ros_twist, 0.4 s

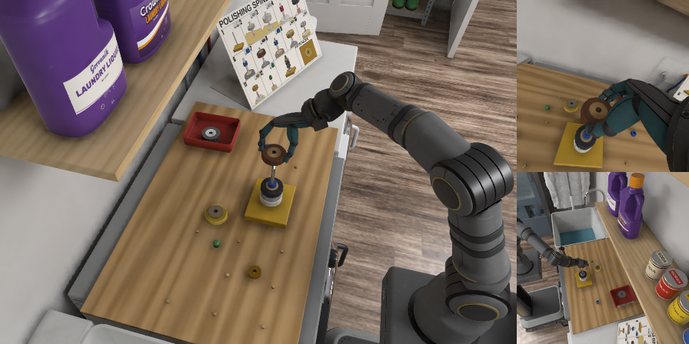R 483 -224 221, 16 41 -90, 93 -36 0, 50, tips 13 10 105, 20 72 106, 5 72 105. Base. Camera 391 407 902, 13 -63 -76, -97 -23 3

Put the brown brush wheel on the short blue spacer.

twist: {linear: {x: -0.002, y: -0.001, z: -0.020}, angular: {x: 0.00, y: -0.03, z: 0.00}}
gripper: {position: 0.035}
thumb: {thumb_x: 0.000, thumb_y: 0.000, thumb_z: 0.000}
index: {index_x: 0.000, index_y: 0.000, index_z: 0.000}
middle: {middle_x: 0.000, middle_y: 0.000, middle_z: 0.000}
cmd_vel: {linear: {x: 0.000, y: 0.000}, angular: {z: 0.000}}
